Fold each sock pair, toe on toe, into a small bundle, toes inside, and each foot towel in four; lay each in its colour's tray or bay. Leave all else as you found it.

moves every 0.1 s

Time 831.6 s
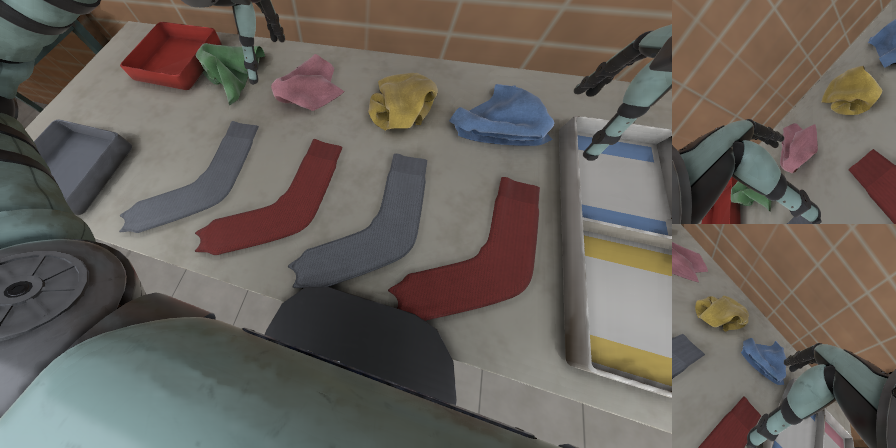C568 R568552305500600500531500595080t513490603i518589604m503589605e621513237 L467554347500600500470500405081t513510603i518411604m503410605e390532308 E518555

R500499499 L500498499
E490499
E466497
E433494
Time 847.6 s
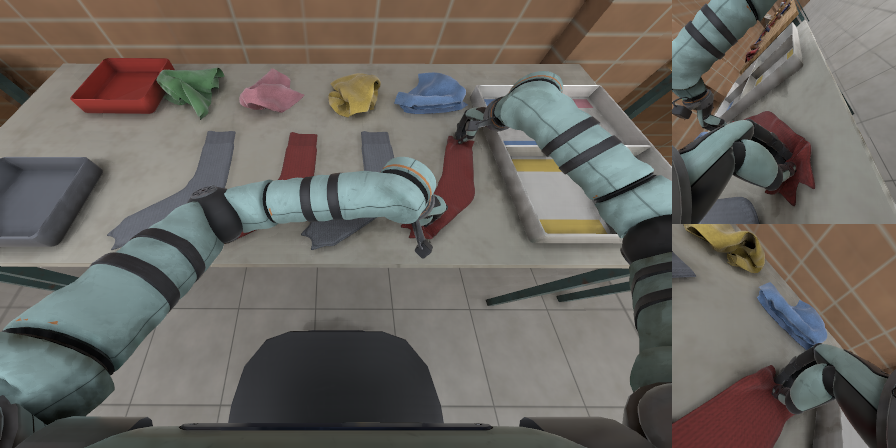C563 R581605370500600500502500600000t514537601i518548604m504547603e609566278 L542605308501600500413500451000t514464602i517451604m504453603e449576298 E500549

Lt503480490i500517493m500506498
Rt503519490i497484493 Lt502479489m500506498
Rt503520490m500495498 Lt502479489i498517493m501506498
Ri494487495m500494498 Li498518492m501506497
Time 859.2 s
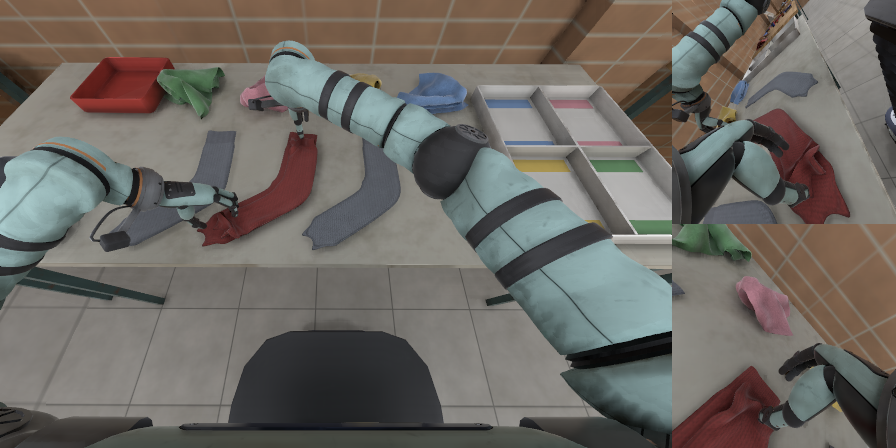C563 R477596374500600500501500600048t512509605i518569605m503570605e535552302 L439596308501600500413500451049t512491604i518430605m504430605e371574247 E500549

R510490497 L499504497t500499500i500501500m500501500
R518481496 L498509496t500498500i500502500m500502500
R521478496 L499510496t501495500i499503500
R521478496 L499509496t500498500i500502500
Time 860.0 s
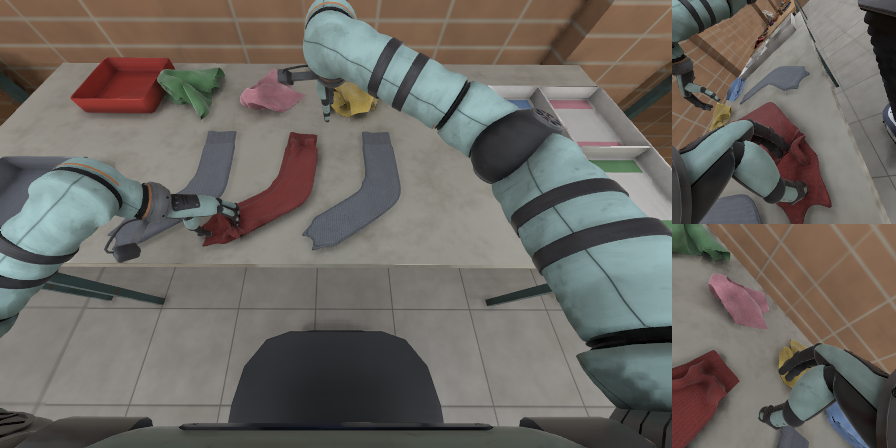C563 R496582373500600501501499600045t513511605i518568605m503569605e555549306 L437604307501600500413500451043t513488604i518433605m504432605e372578243 E500549

R543495499t500504500i500498500 L501503499
R542495499t501509499i500494499m500496499 L500503499
R541495499t500501500i500499500m500499500 L500502499
R540495499t500505500i500496500m500497500 Lt500498500i500502500m500503500
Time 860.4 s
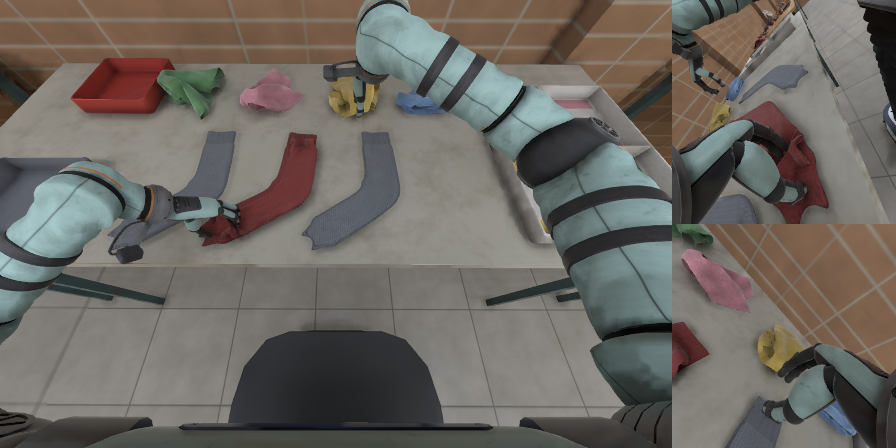C563 R514581373500600501501499600037t513516604i518565605m503567605e571551304 L437605307501600500413501451043t513488604i518433605m504432605e372579242 E500549

R540495500t500498500i500500501 Lt500495500i499503500m500502500
R541496500t500502500i500498500m500499500 Lt500498500i500502500
R543496499t500508499i500494499m500497500 Lt500499500
R544495498t500501500i500497500m500496500 Lt501491499i500506500m500503500
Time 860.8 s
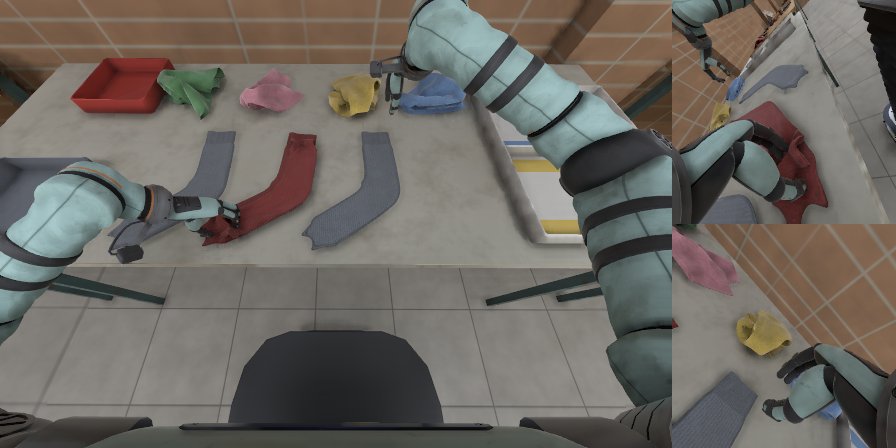C563 R533579372500600500501500600029t513520604i518561605m503564605e585551300 L437605307501600500413501451039t513486604i518434605m504434605e372579242 E500549

R544495499t500503500i500496500m500498500 Lt500499500i500502500m500502500
R540495500t500497500i500501500m500498500 Lt500497500i500504500m500504500
R524496500 Li500504500m500504500
Lt500498500
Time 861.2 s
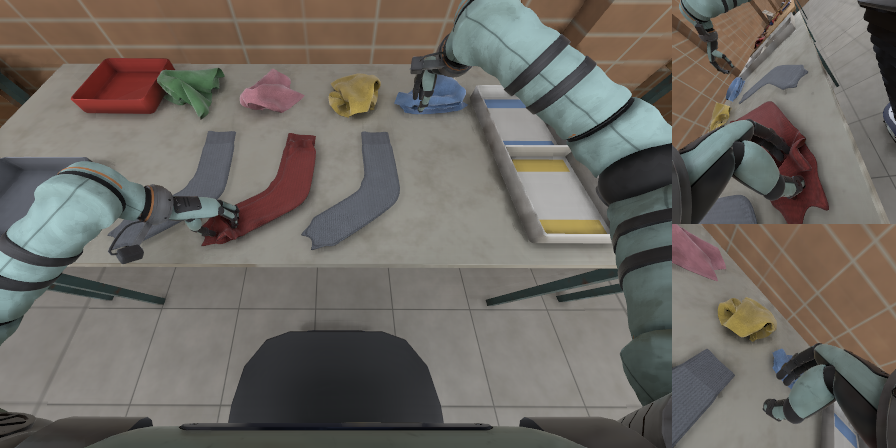C563 R546578372500600500501500600030t513518604i518560605m503561605e594551295 L437605307501600500413501451031t513482604i518439605m504438605e371579242 E500549

Lt500496500m500501500
Lt501487497i499508498m500503499
R500498499 Lt500498500i500504500m500504500
Lt499498501m500503501
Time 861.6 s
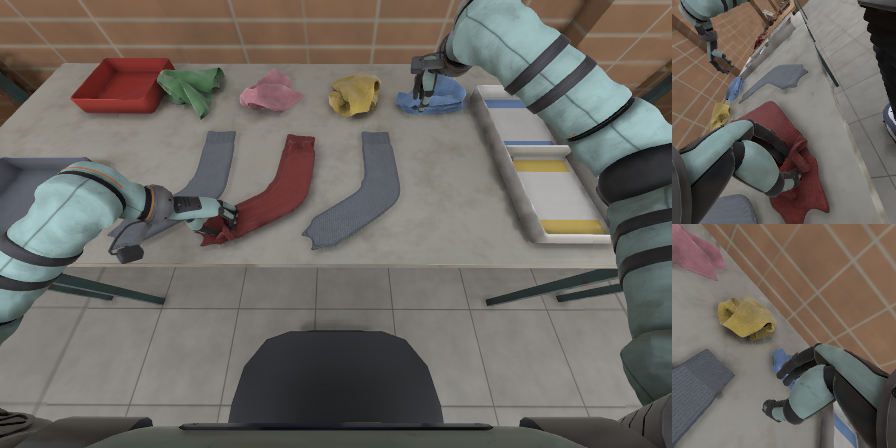C563 R546578372500600500501500600030t513518604i518561605m503561605e595551295 L437605307501600500413501451021t513476604i518444605m504442604e372579242 E500549

Li500502501m500502501
Lt500498501i500503501m500503501
Lt500496500i500504500m500504500
Lt500495500i500505500m500504500
Lt500495500i500506500m500505500
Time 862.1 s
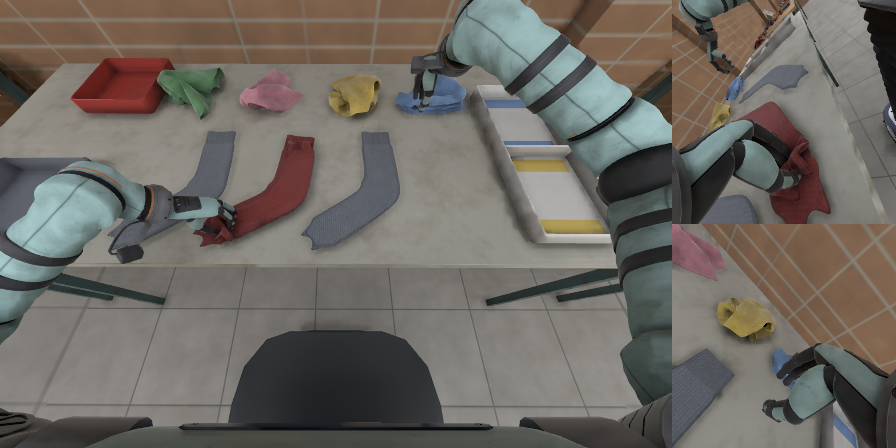C563 R546578372500600500501500600030t513518604i518561605m503561605e595551295 L437605307501600500413501451014t513473605i518447605m504445605e372579242 E500549

Lt500495500
Lt500495500i500505500m500504501
Lt500495500i500506500m500504501
Lt500494500i500506500m500505500
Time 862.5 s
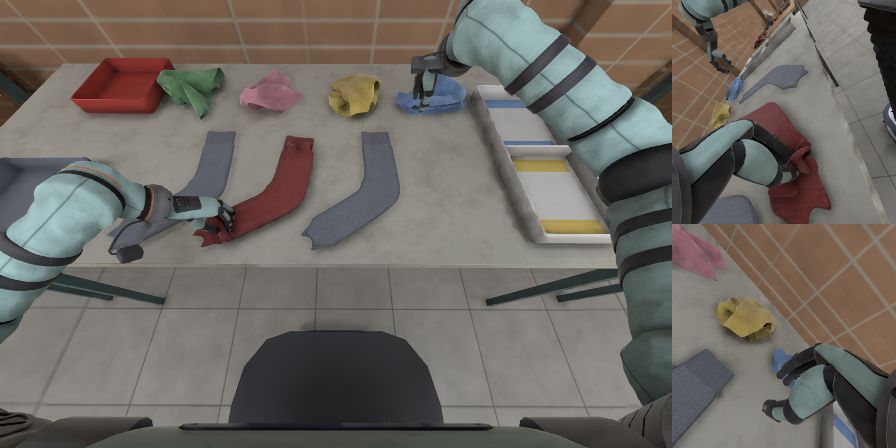C563 R546578372500600500501500600030t513518604i518561605m503561605e594551295 L437605307501600500413501451005t513469605i518452606m504450606e371579242 E500549

Lt500494500i500507499m500506500
Lt500492499i500508498m500506500
Li500503499m500506500
Lt500495498
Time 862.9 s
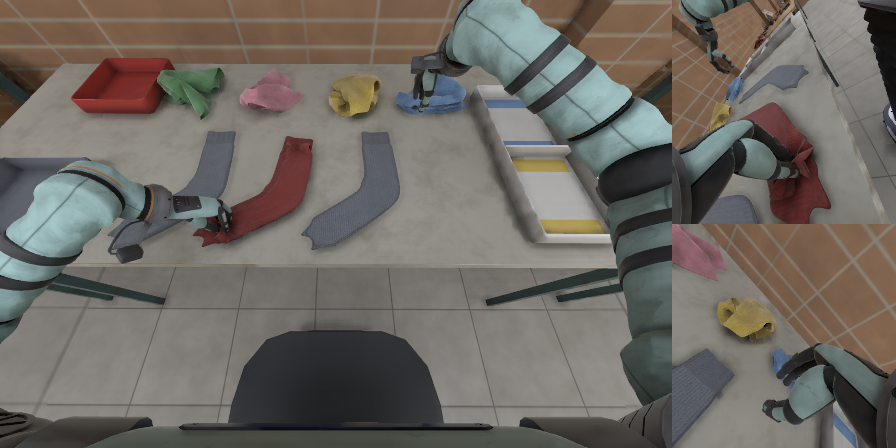C563 R546578373500600500501500600030t513518604i518561605m503561605e594551295 L437604307501600500413501451000t512468606i518455606m503455606e371579243 E500549

Lt502481494i498511496m500505497
Lt503469488i498519492m501509495
Lt505461481i497523488m501511493
R499498500
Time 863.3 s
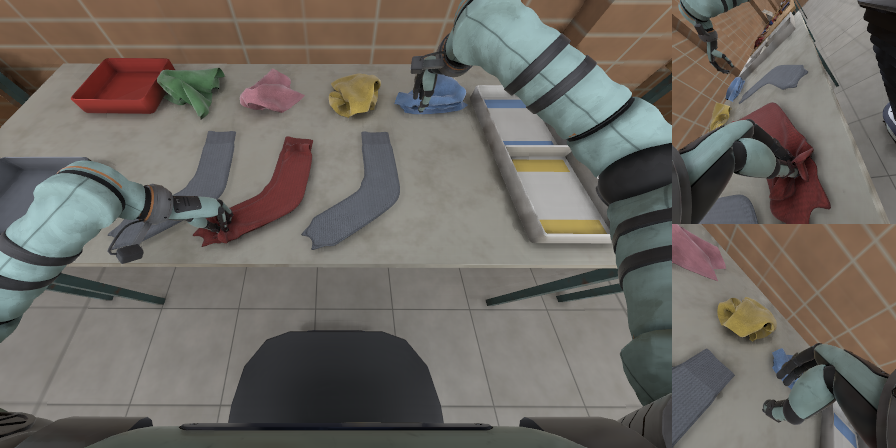C563 R546578373500600500501500600030t513518604i518561605m503561605e594551295 L437604307501600500413500451000t512467606i517456606m504455606e371579243 E500549

Lt505462481i497524487m500513493
R499499500
hold
Lm502511494
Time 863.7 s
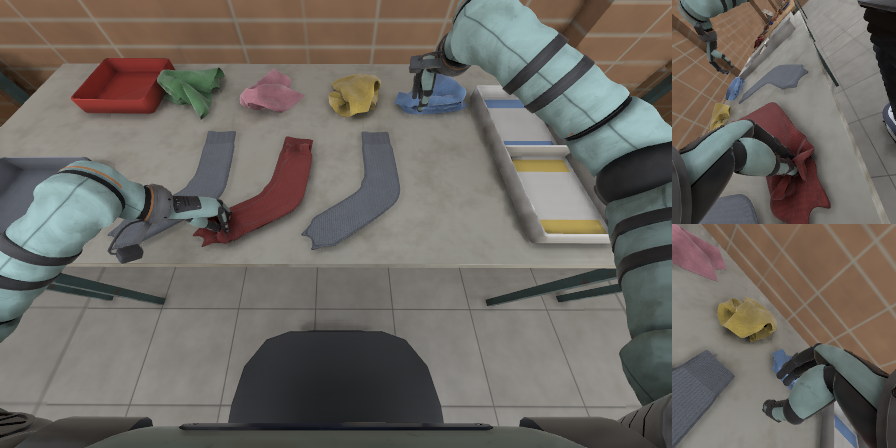C563 R545578373500600500501500600030t513518604i518561605m503561605e594551295 L437605307501600500413500451000t513465606i519455606m502458605e372579243 E500549

hold
hold
hold
L501496499
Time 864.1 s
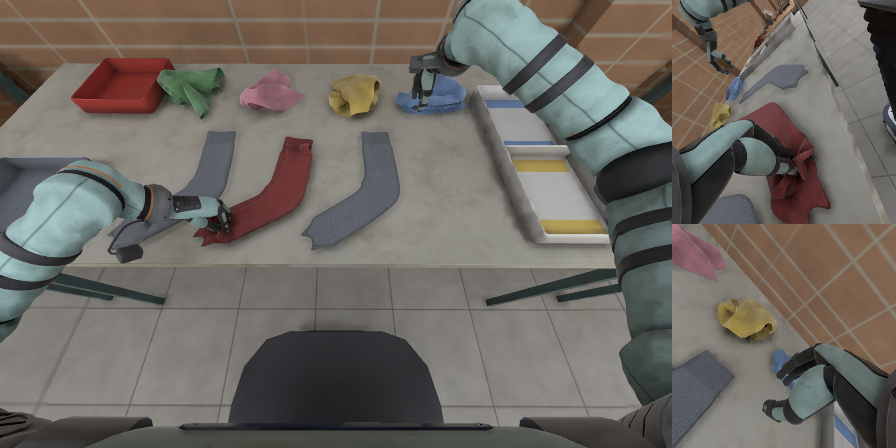C563 R545578373500600500501500600030t513518604i518561605m503561605e594551295 L437605307501600500413500451000t513465606i519455606m503458605e372579243 E500549

L502490500
L503487500e500496508
L503486500
L503486499
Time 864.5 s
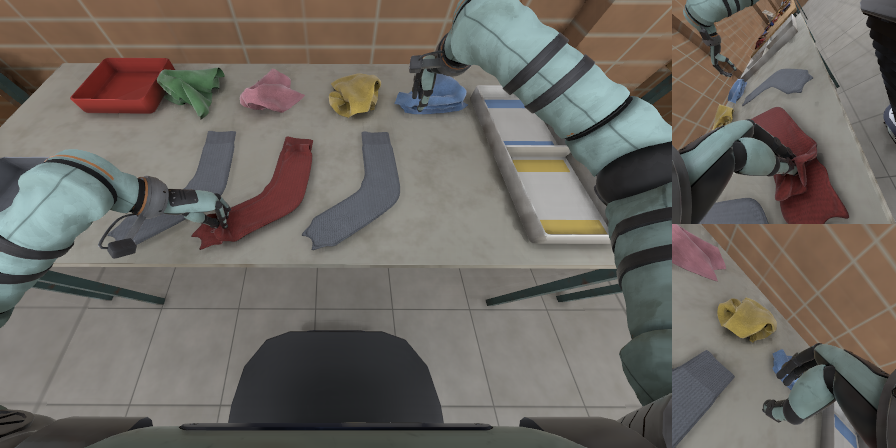C563 R546578373500600500501500600030t513518604i518561605m503561605e594551295 L438600307500600500413500451000t513465606i519455606m503458605e371576245 E500549

L503487499
L502492500
hold
L501498499
hold
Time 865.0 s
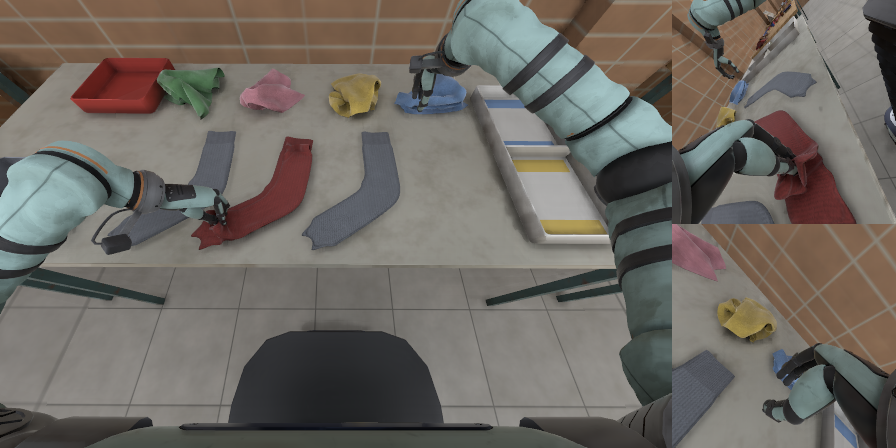C563 R546578373500600500501500600030t513518604i518561605m503561605e594551295 L439597307500600500413500451000t513465606i519455606m503458605e370574247 E500549

hold
L506486504500497500500
L512474509500494500500
L515470512500494500500e503485529
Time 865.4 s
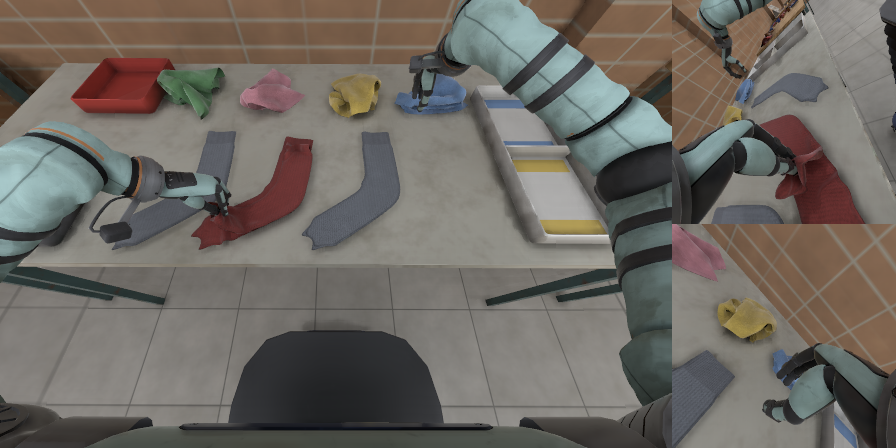C563 R546578373500600500501500600030t513518604i518561605m503561605e594551295 L442590310500600500416500446000t513465606i519455606m503458605e370570252 E500549

Re500497501 L516471514500493500500e506486531
L519473518500491500500e510486535
L522475522501490500500
L524477523501489499500
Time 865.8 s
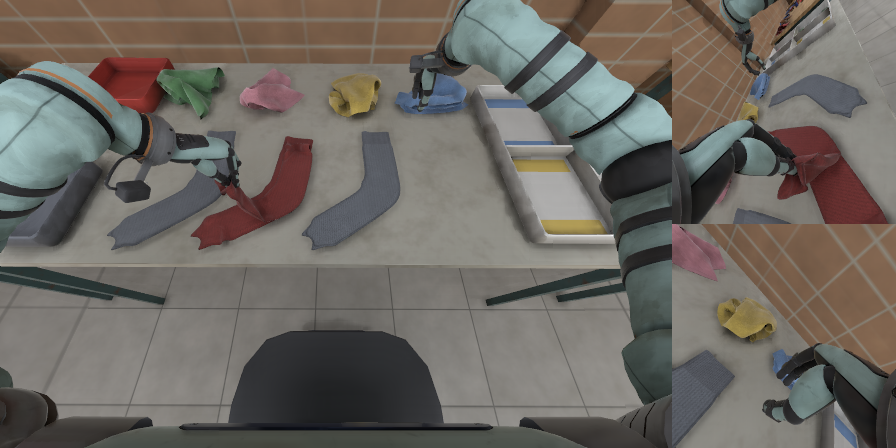C563 R546578373500600500501500600030t513518604i518561605m503561605e595550295 L451579319500600499424500435000t513465606i519455606m503458605e375563267 E500549

L525480523501488499500
L523489524500488500500
L520498526500487500500
L518502527501486499500
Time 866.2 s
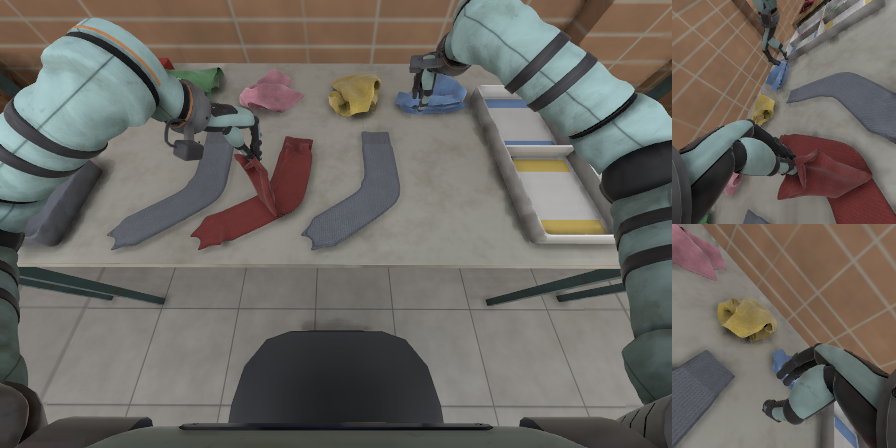C563 R545578373500600500501500600030t513518604i518561605m503561605e594550294 L460575330500600499438499421000t513465606i519455606m503458605e384558281 E500549

L518504527501487499500e525508522
L517510526501488500500e526512519
L515516525501488500500e524514515
L512519524501488500500
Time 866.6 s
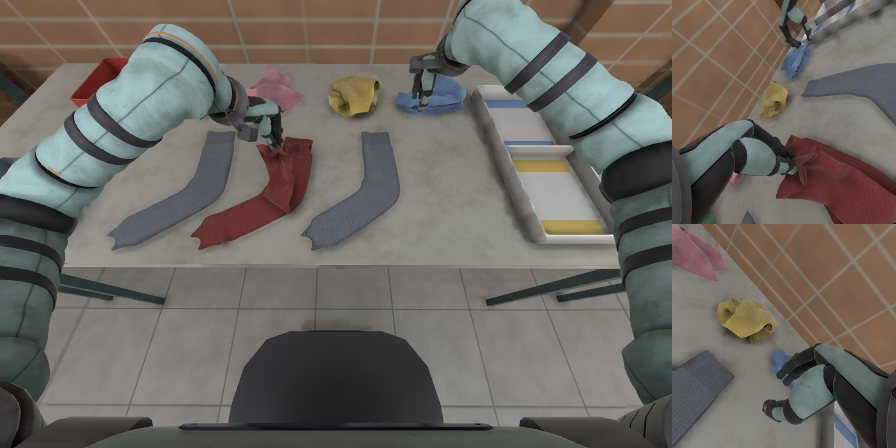C563 R545578373500600500501500600030t513518604i518561605m503561605e594550294 L468581342500600499454499411000t513465606i519455606m503458605e394562289 E500549

L510520522501489500500
L507522517501490500500
L504524513501492500500
R500498498 L502524511501492500500
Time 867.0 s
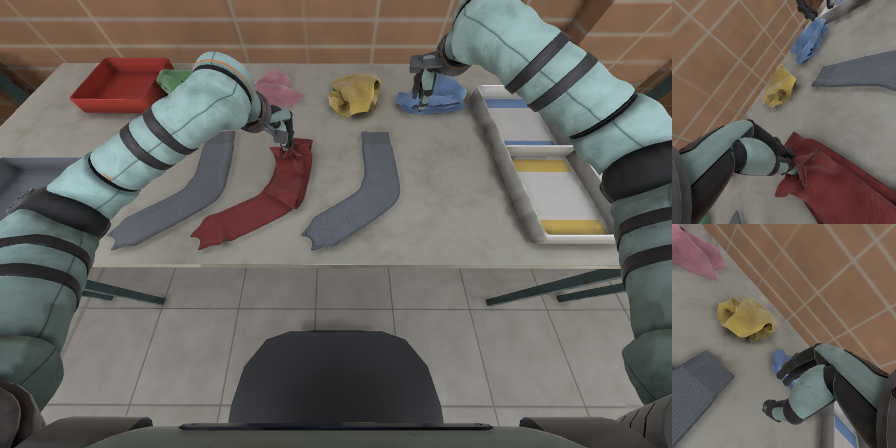C563 R545578372500600500501500600030t513518604i518561605m503561605e594550294 L470589350500600499466499406000t513465606i519455606m503458605e401567292 E500549

L501522510501493500500
L500517507501495500500
L500513503
L500510502
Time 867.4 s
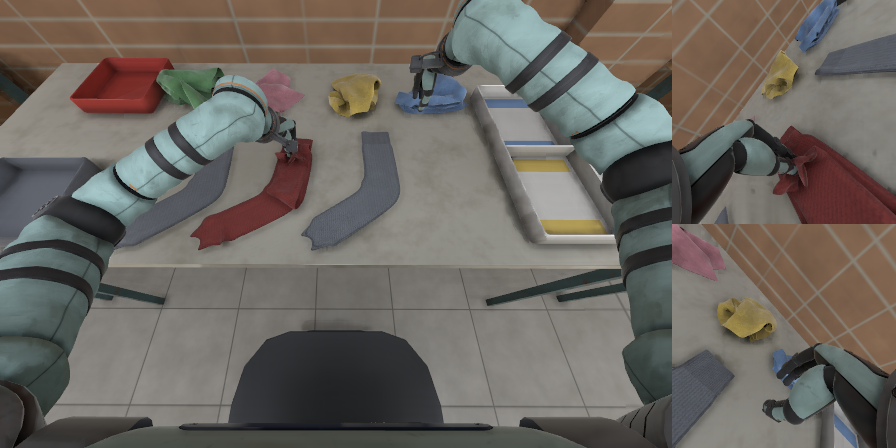C563 R546578372500600500501500600030t513518604i518561605m503561605e595550294 L471599353500600500473500404000t513465606i519455606m503458605e403571291 E500549

L501508501
L501505499
L500501499
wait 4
L499498499
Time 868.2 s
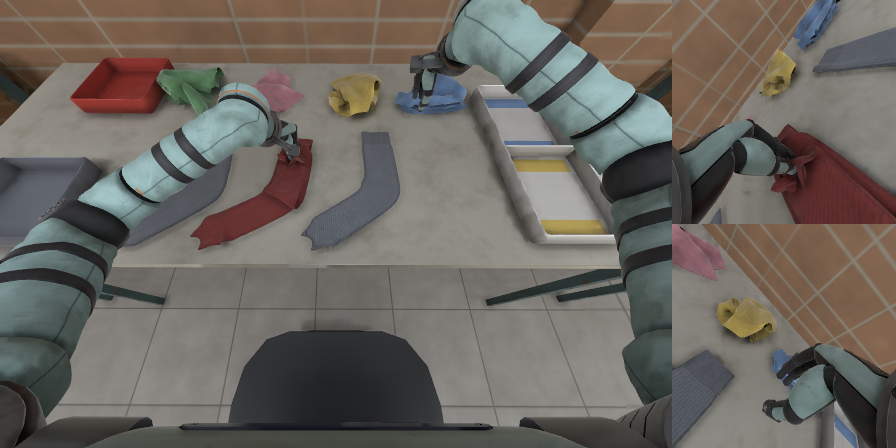C563 R546578372500600500501500600030t513518604i518561605m503561605e595550294 L471601354500600500473500404000t513465606i519455606m503457605e404573291 E500549

hold
L499498499
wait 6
L500498500t504468484i496522489m501509495
L501498501t502481492i497514494m501505497
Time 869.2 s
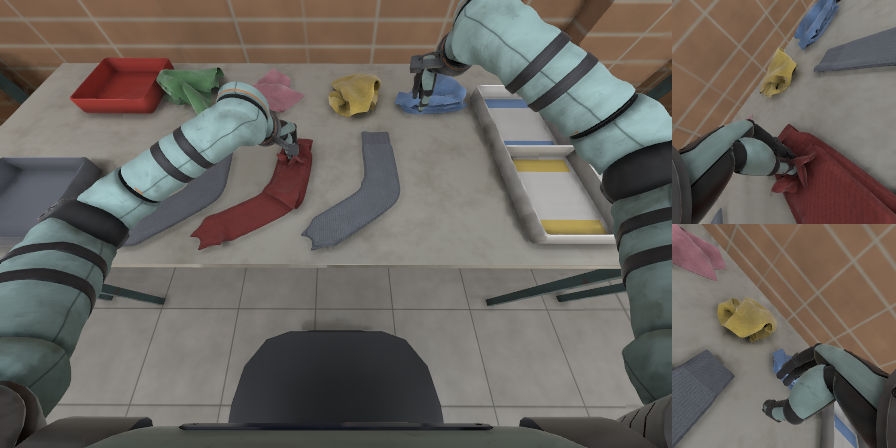C563 R546578372500600500501500600030t513518604i518561605m503561605e595550294 L471601354500600500473500404000t513465606i519455606m502458605e404573291 E500549

L501498501t500500498i498499499m501496500
L500498501t500499499i500501499m501499500
L500498501t501505498i501496498m501494500
L501498501t501502499i501500499m500497501
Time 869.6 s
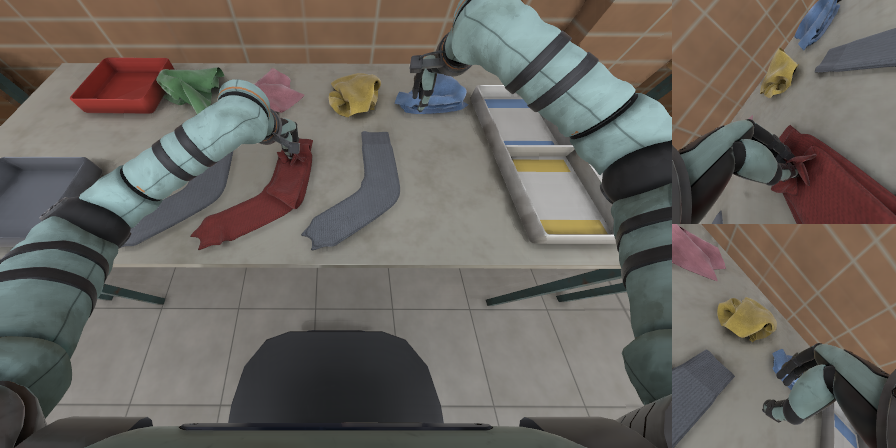C563 R546578372500600500501500600030t513518604i518561605m503561605e595550294 L471600355500600500473500404001t512467605i518454606m504455605e405573291 E500549

L501498501t501507498i500494499m500491500
L500496501t500511499i500489500m500489500
L498488498t500512500i500488500m500488500
L497480496
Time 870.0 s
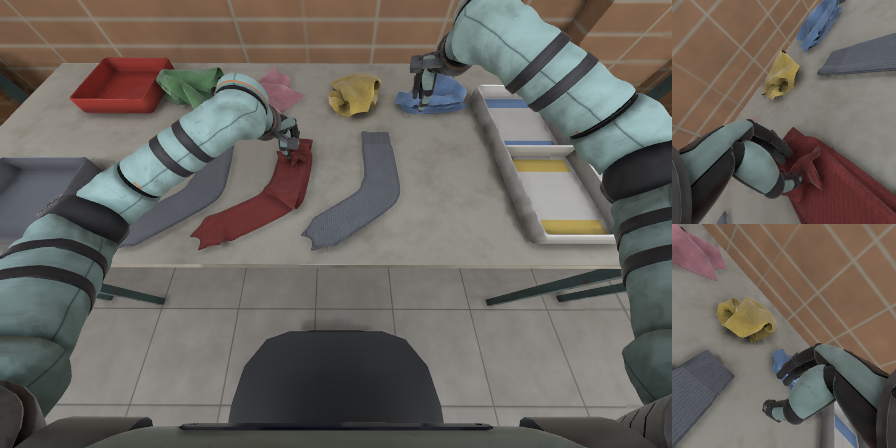C563 R546578372500600500501500600030t513518604i518561605m503561605e595550294 L471597355500600500473500404024t513479604i518442605m504442605e405572292 E500549

L497477495m500497500
L496478493500502500500m500499500
L487486483500507500500
L478494471500512500500
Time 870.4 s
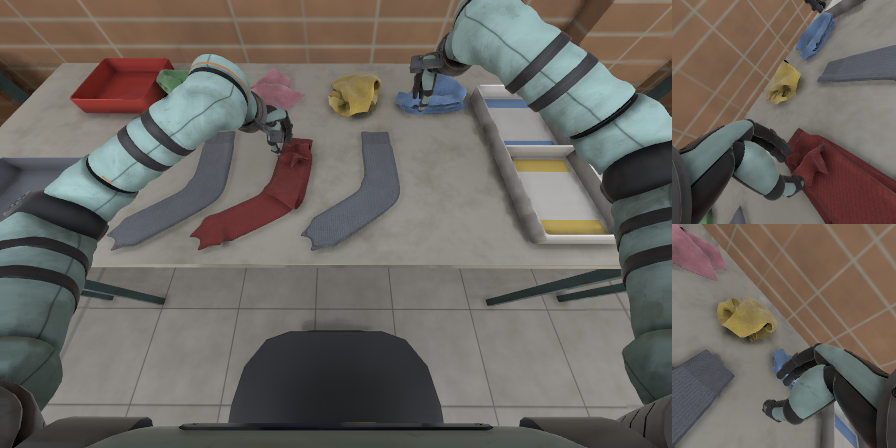C563 R545578372500600500501500600030t513518604i518561605m503561605e594550294 L466590350500600501466501406029t513482604i518440605m504440605e399568291 E500549

L474499465499515500500
L473500464499516500500
L475501463499516500500e469502468
L478502463499516500500
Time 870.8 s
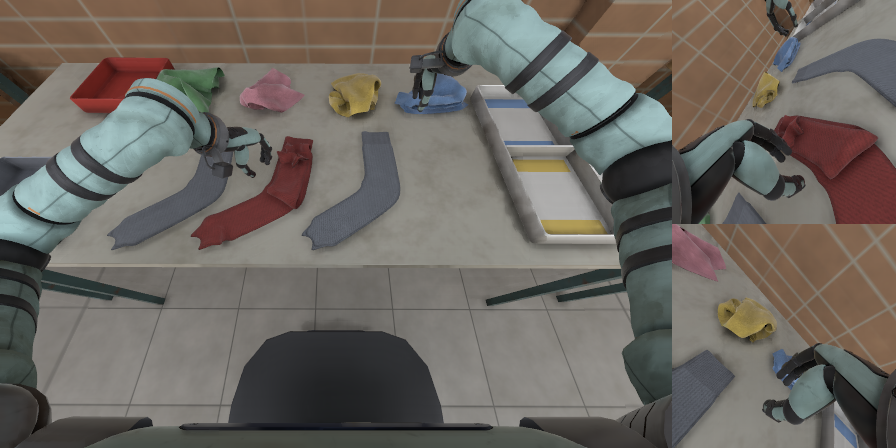C563 R546578372500600500501500600030t513518604i518561605m503561605e595550294 L455591334501600501445501417029t513482604i518440605m504440605e384567278 E500549

L477501465499516500500
L475500466499516500500
L475500465499516500500
L476501463499516500500e479492461
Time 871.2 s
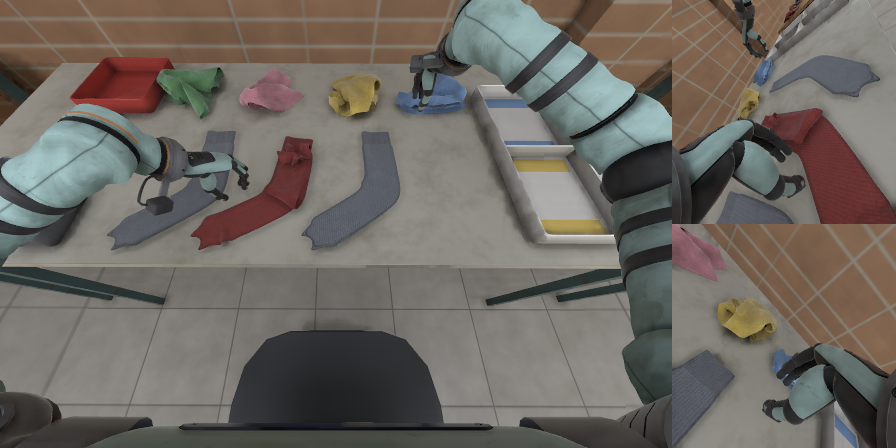C563 R546578372500600500501500600030t513518604i518561605m503561605e595550294 L444591319501600501426501432029t513482604i518440605m504440605e372564262 E500549

L476502463499516500500e482492460
L476503466499516500500e485490462
L481509475499511501500e492498471
L488515485499505501500e498506482
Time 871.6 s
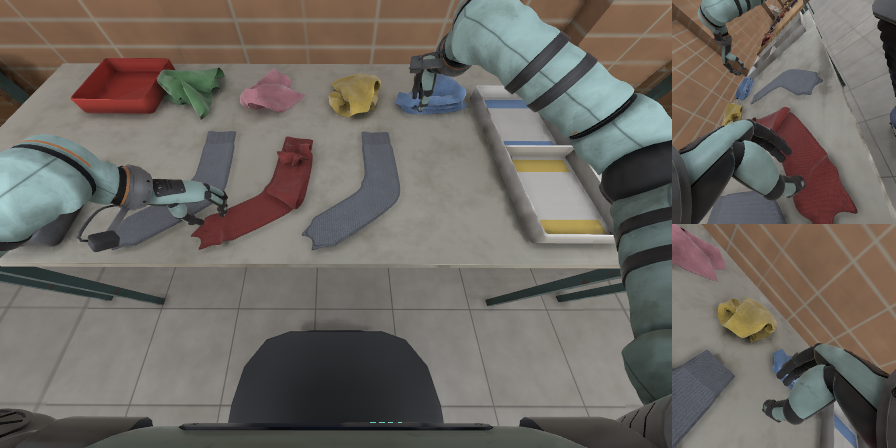C563 R546578373500600500501500600030t513518604i518561605m503561605e595550295 L435595308501600500415501447029t513482604i518440605m504440605e366561245 E500549

L494511493499502500500
hold
L500499499
hold
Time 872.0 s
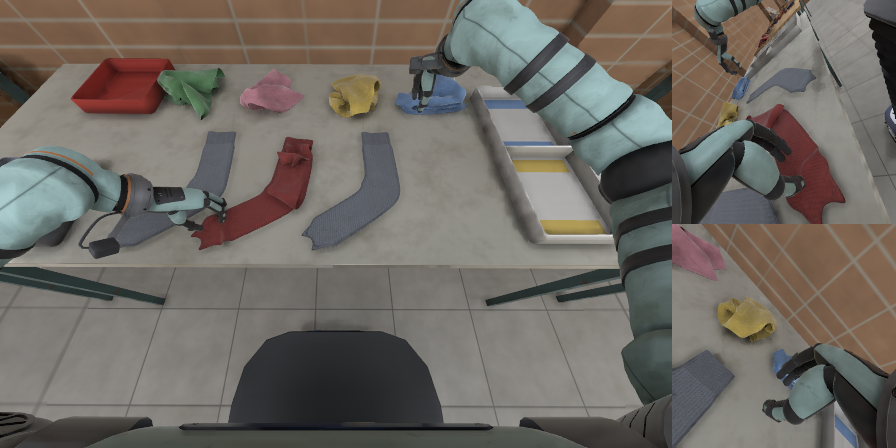C563 R546578373500600500501500600030t513518604i518561605m503561605e595550295 L434597307501600499414500448029t513482604i518440605m504440605e365563242 E500549

L499500498
L495507494500502500500
L491514490500503500500
L494513492
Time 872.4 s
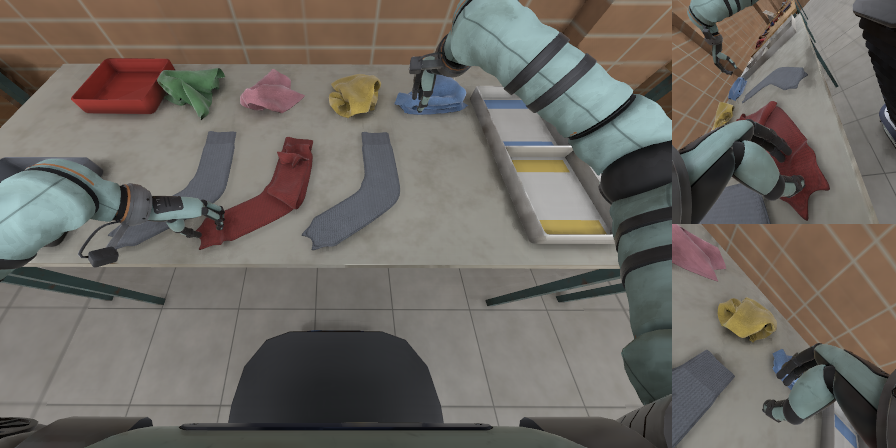C563 R546578373500600500501500600030t513518604i518561605m503561605e595550295 L432602304501600499413501451029t513482604i518440605m504440605e365564239 E500549

L498509496
L501507498
L501505499
hold
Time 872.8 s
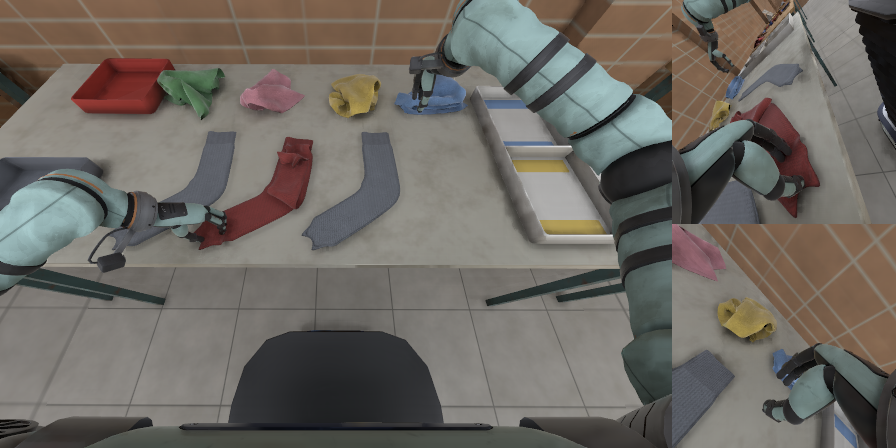C563 R546578373500600500501500600030t513518604i518561605m503561605e595550295 L431605304501600499413500451029t513482604i518440605m504440605e366567237 E500549

hold
L501499499t500498501i500501501m500502500
Lt500496500i500502500
Lt501486497i499508498m500505498
Lt502478493i499514496m500508497
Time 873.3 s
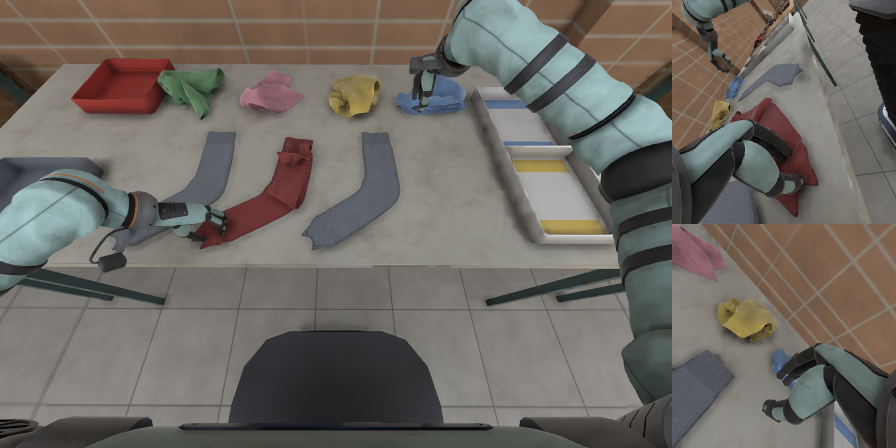C563 R546578373500600500501500600030t513518604i518561605m503561605e595550295 L432605304501600499413500451022t513477604i518443605m504442605e366567237 E500549

Lt502480494m500508498
Li500509498m500506499
Lt501491497i500508498m500505500
Lm500504500
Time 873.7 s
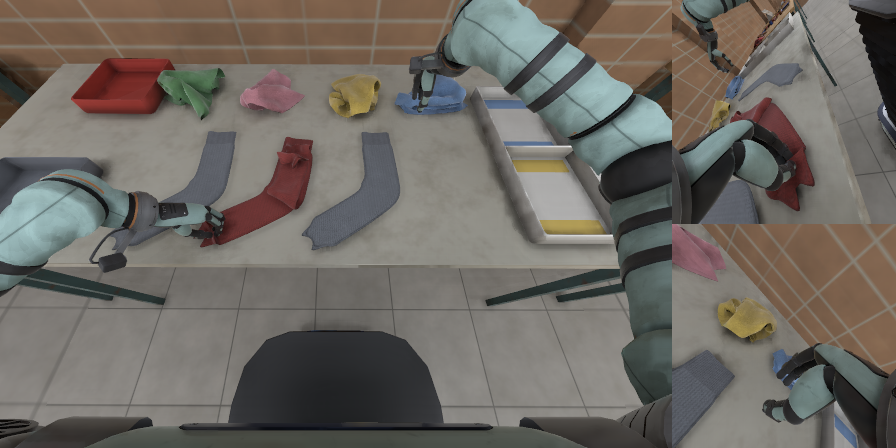C563 R546578373500600500501500600030t513518604i518561605m503561605e595550295 L432605304501600499413500451000t514463601i517451603m504451603e366567237 E500549

Lt501489495i500510496m500505499
Lt501489495i500511496
Lt501487494i499512496m500504499
Lt501484493i499514495m500504499
Lt501482491i499515493m500505498
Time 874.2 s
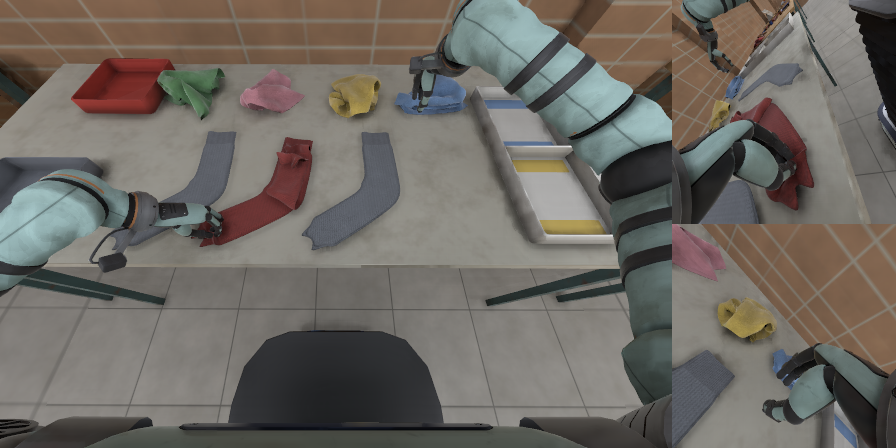C563 R546578373500600500501500600030t513518604i518561605m503561605e595550295 L432605304501600499413500451000t514463601i518452604m504455603e366567237 E500549

Lt502480490i499517493m500505498
Lm500505498
Lt501481490
L500497499t501480489i497518492m501505498
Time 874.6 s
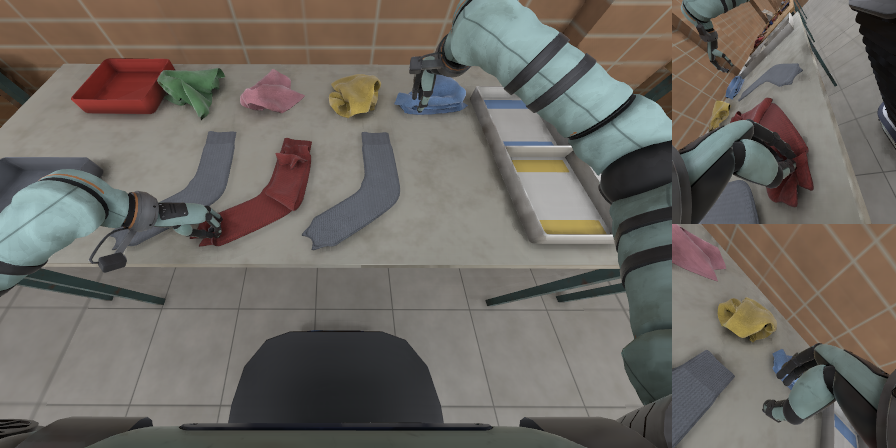C563 R546578373500600500501500600030t513518604i518561605m503561605e595550295 L432605304501600499413500451000t515462601i519452605m503457602e366567237 E500549

L502492499
L503486500t502479489m501505498
L504482501i500519491
L503482501
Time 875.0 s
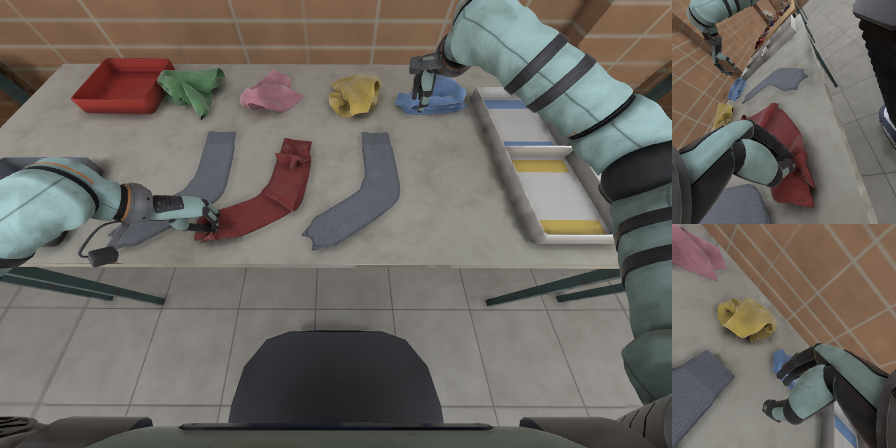C563 R546578373500600500501500600030t513518604i518561605m503561605e595550295 L433599304500600499413500451000t514461602i516452605m504458603e365563239 E500549

L502489501m500505498
L501496499i500520490
Lt502479488
Li500521490m500505498
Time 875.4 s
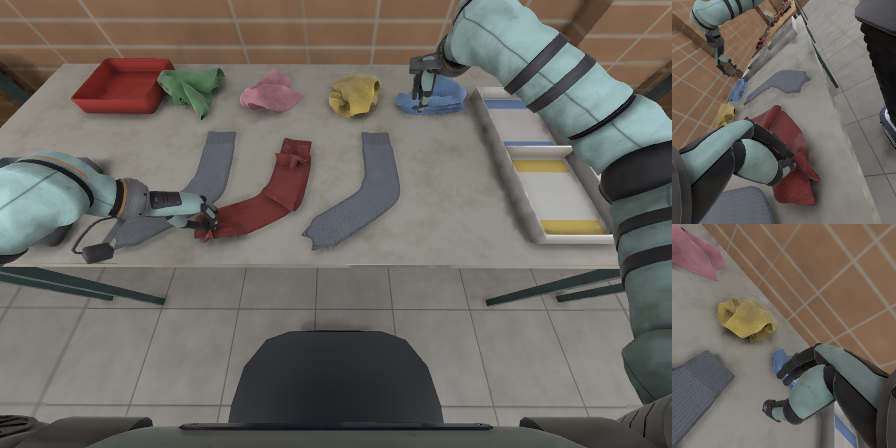C563 R546578373500600500501500600030t513518604i518561605m503561605e595550295 L433598305501600499413500451000t516461602i518452605m504460602e365561240 E500549

hold
hold
hold
L508485505501497500500i500521490
L516471511501495500500e503488527
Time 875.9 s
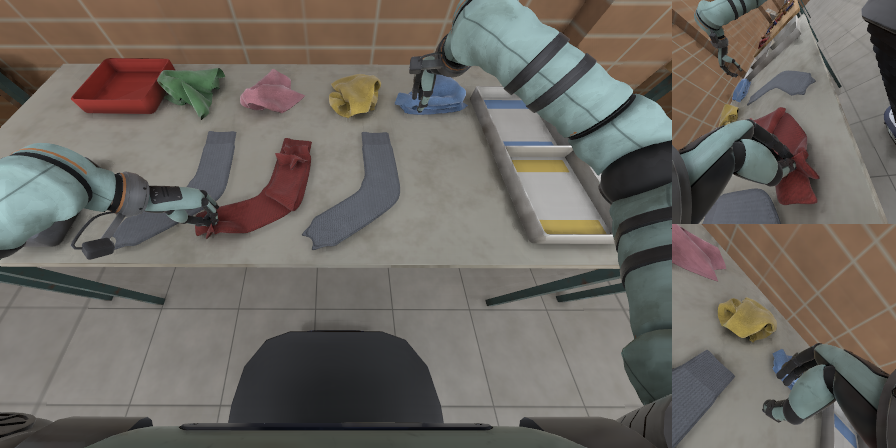C563 R546578373500600500501500600030t513518604i518561605m503561605e595550295 L435594307501600500414500448000t515461602i517452605m503461602e365560242 E500549

L519467512500494500500e504486531
L520469513500493500500t502478488e506487532
L523473518500491500500e511492538
L526476523500489500500m501504498e516498543
